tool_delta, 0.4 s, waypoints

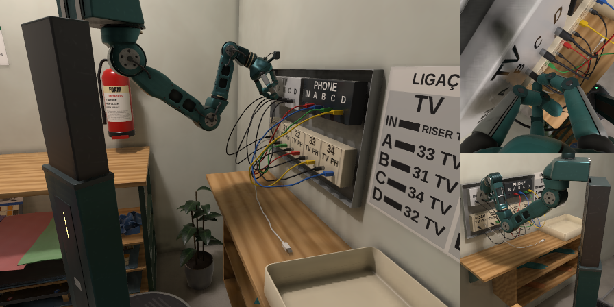R 177 98 1063, 53 82 -22, -82 43 -37, 14, tips 0 29 104, 8 5 150, -7 4 149. Base. Camera 493, 0 30 95, 100 -1 0

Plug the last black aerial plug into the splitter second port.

R500501500500500500516t500501502i511507499m489506500
